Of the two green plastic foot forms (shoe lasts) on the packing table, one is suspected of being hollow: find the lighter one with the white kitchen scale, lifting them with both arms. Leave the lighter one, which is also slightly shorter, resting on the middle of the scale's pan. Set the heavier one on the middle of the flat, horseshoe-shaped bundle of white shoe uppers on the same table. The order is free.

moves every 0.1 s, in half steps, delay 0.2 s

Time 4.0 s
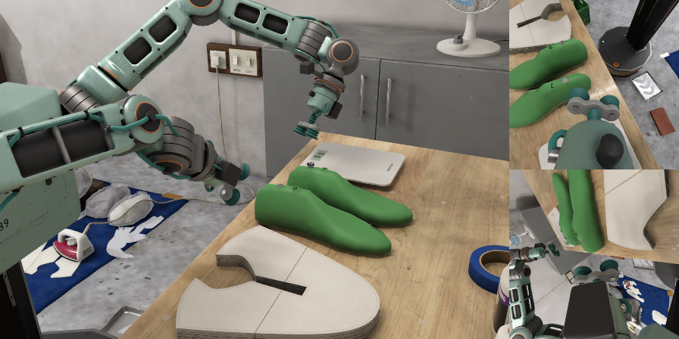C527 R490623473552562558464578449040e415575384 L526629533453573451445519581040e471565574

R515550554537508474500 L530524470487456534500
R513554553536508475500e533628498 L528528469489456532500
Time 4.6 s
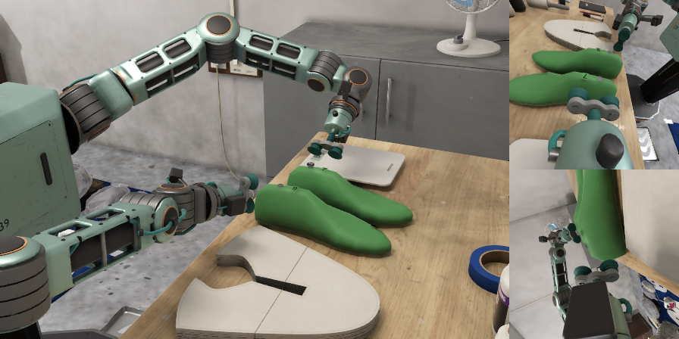C527 R494637489568524569484597483040e424608384 L535636525459550423412501547040e477588585

R499502502
hold
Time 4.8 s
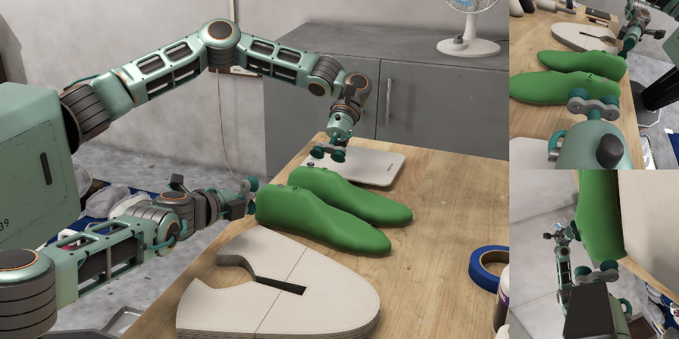C527 R494638490570521569485598485040e424610384 L535637525460548422411500546040e477589585

hold
hold
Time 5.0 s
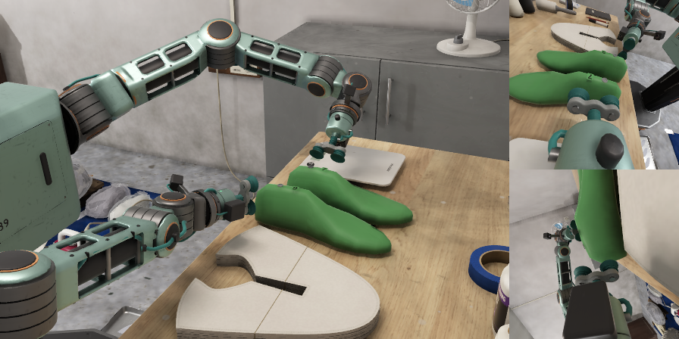C527 R494639490569521569485598485040e425610384 L535637525460548422411500546040e477589585

L496520483500502500500
L491536467500504500500
L491532467
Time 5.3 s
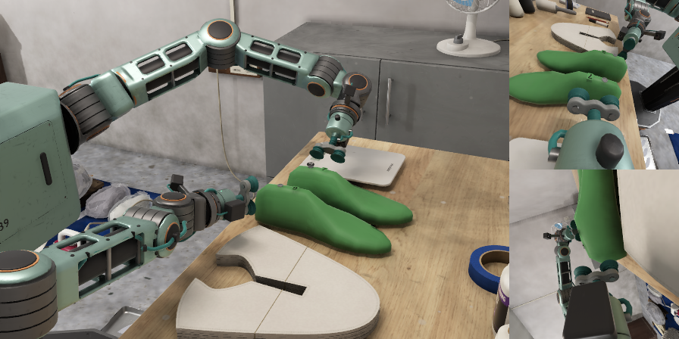C527 R494639490569521569485598485040e425610384 L535637524460548422411500546040e478590584

L490520474
L491512482
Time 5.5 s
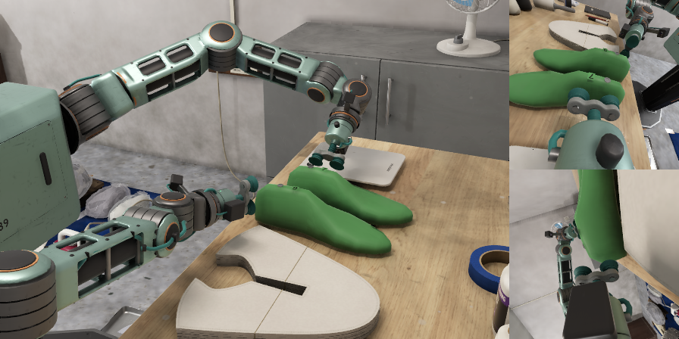C527 R494639490569521569485598485040e425610384 L534642520458548423412500548040e479591583

L493506489
hold
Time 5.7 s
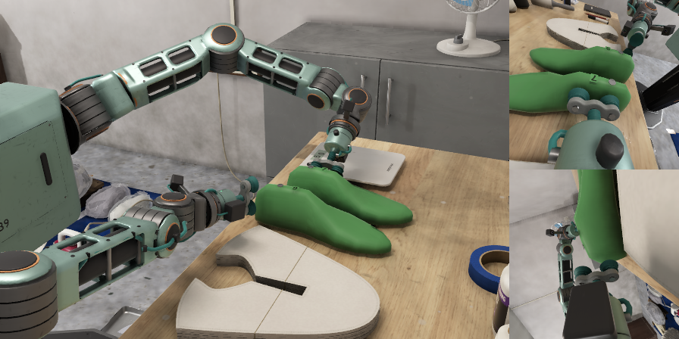C527 R494639490569521569485598485040e425610384 L533644518458548423412500548040e479592583

L498500499
hold
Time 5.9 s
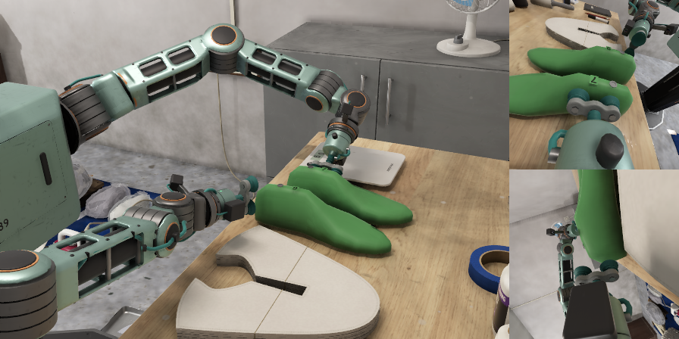C527 R494639490569521569485598485040e425610384 L532644517458548423412500547040e479592583

L498500499500502500460
hold
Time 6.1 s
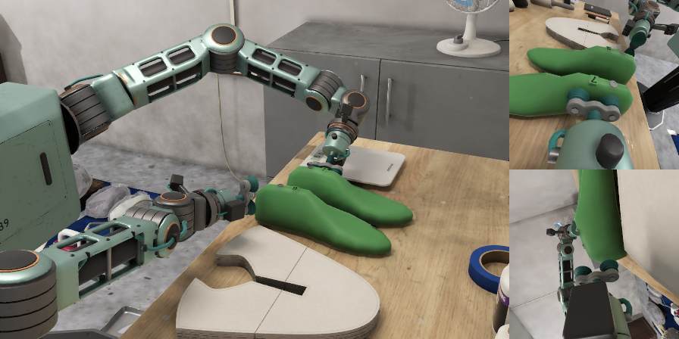C527 R494639490569521569485598485040e425610384 L532644517458548423412500547040e479592583

hold
hold
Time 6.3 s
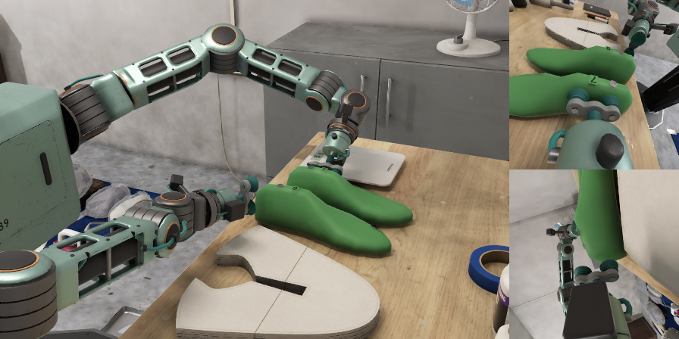C527 R494639490569521569485598485040e425610384 L532644517458548423412500548040e479592583

hold
hold
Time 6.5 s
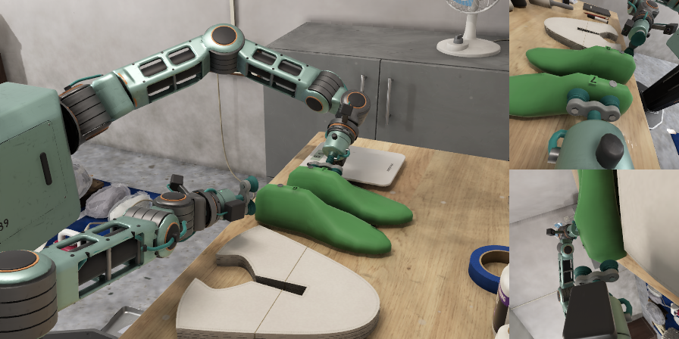C527 R494639490569521569485598485040e425610384 L532644517458548423412500548000e479592583

L500500500503500500500
hold
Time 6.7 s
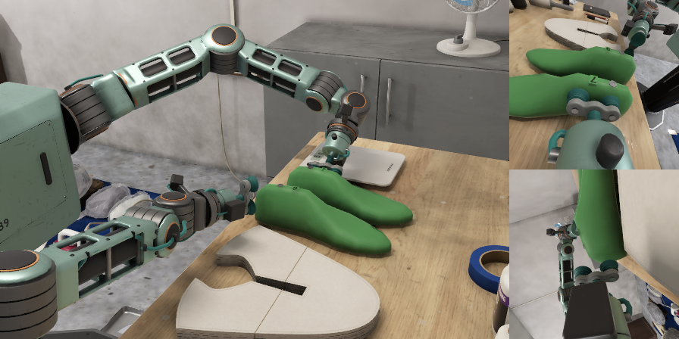C527 R494639490569521569485598484040e424610384 L532644517458547423412500548000e479592583

hold
hold
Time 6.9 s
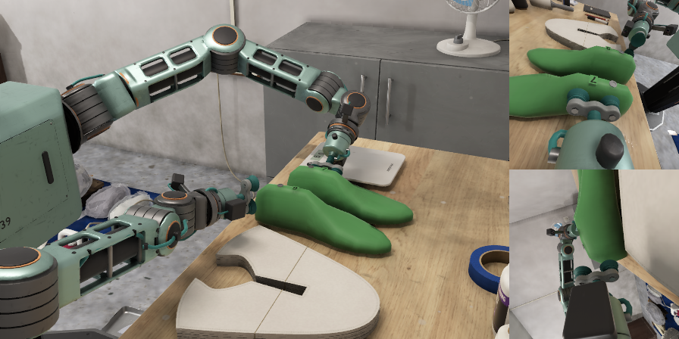C527 R494639491569522569485598484040e424610383 L533644518458547422412500548000e479591583

hold
L513500485504496498500
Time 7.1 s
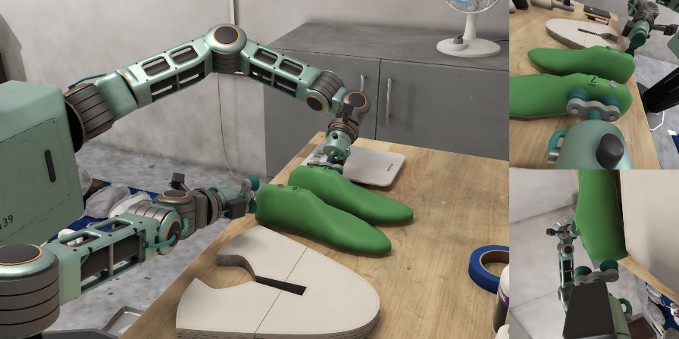C527 R494638491569522569485598484040e423610382 L533644518458547422412500548000e479591583

L534500478503492500500
L549502473503490500500
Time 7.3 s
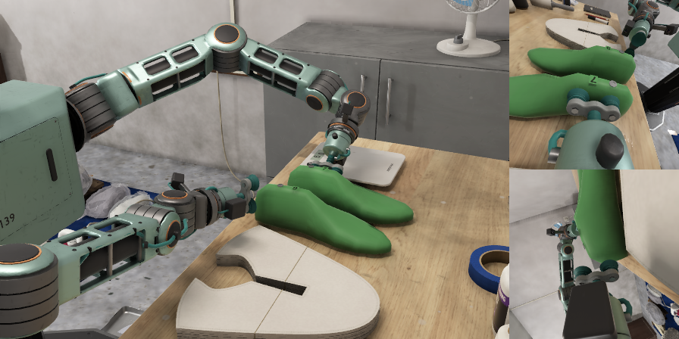C527 R494638490569521569485598484040e423610381 L535644516460548422411501545000e479591582

L558502470503488500500
L566504471502486501500
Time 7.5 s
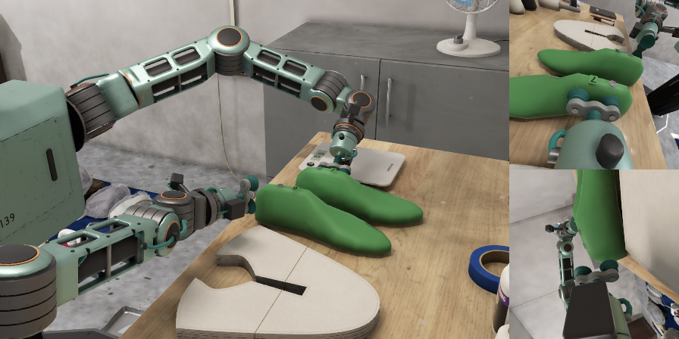C527 R494638490570521569485598485040e423610381 L540644514463548421410501543000e482593579

L564504473502486501500
L553504477502488501500
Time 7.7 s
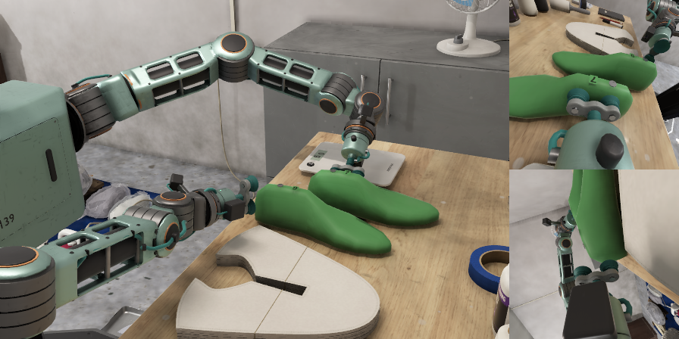C527 R494638490570521569485598485040e423610381 L547644511467548419407501538000e485597573

L540504484502490501530
L519504493
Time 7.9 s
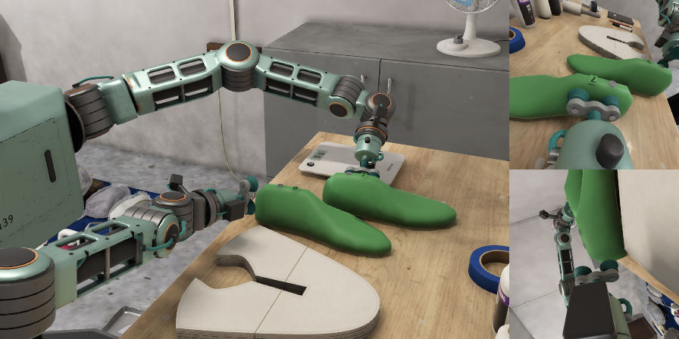C527 R494638489569521569485598485040e423610382 L554644508471548417406501533000e487600568

L506504499
hold
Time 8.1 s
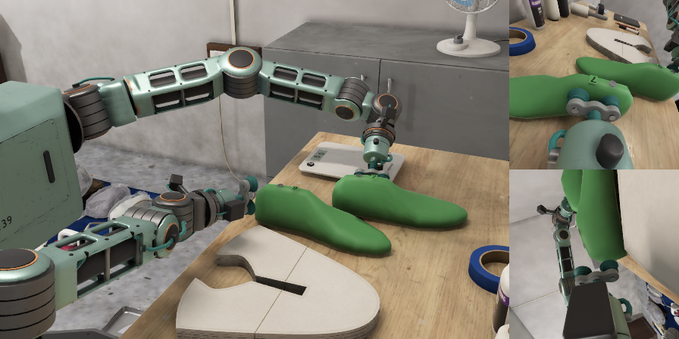C527 R494638489569521569485598485040e423610382 L556644507473548416405501531000e488602565

hold
L502506510
